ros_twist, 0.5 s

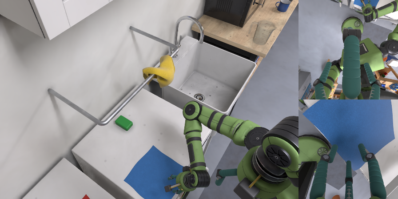R 338 -252 903, 30 -29 -91, 64 -65 41, 57. L 286 -15 1492, 0 0 -100, 0 -100 0, 102. Camera 521 117 2033, -10 -62 -78, -99 16 0

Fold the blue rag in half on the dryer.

right_twist: {linear: {x: -0.025, y: 0.026, z: -0.040}, angular: {x: -0.10, y: -0.10, z: 0.01}}
right_gripper: {position: 0.057}
left_twist: {linear: {x: 0.000, y: 0.000, z: 0.000}, angular: {x: 0.00, y: 0.00, z: 0.00}}
left_gripper: {position: 0.102}
